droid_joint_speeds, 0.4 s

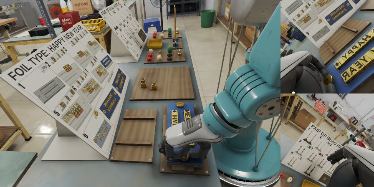R joints 41 8 -35 118 8 -114 38, 464 -89 320, 0 0 -100, 100 0 0, 96, tips 15 -12 123, 21 106 124, 4 106 125. L joints -17 84 -54 86 -64 -23 164, 215 572 15, 0 0 -100, -96 -27 0, 12, tips 20 -28 106, 17 -65 108, 6 -44 71. Torso joints 426. Base. Camera 170 821 379, 38 -73 -56, -92 -38 -13

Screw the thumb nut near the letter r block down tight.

[0.00, 0.00, 0.00, 0.00, 0.00, 0.00, 0.00, 0.00, 0.000, 0.000, 0.000, 0.000, 0.000, 0.000, 0.000, 0.000, 0.000, 0.00, 0.00, 0.00, 0.00, 0.00, 0.00, 0.00, 1.00, -0.008, -0.006, -0.002, 0.002, 0.007, -0.002, 0.000, 0.000, 0.000, 0.000, 0.000, 0.000, 0.000]
